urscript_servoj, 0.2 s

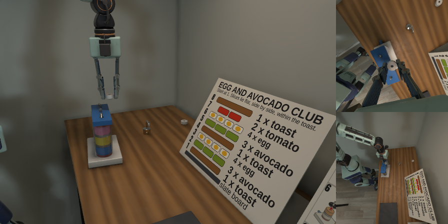R joints 26 12 3 111 -1 57 -75, 417 -166 221, 0 0 -100, 80 -60 0, 30. Torso joints 405. Base. Camera -56 -887 452, 68 65 -34, 69 -73 1
servoj([0.4528, 0.2111, 0.0554, 1.9420, -0.0156, 0.9864, -1.3177])
rq_move(199)
set_torso([0.405])
set_base([0.000, 0.000, 0.0000])

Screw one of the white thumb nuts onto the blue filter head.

servoj([0.4360, 0.1473, 0.0984, 1.9804, -0.0132, 1.0191, -1.4498])
rq_move(221)
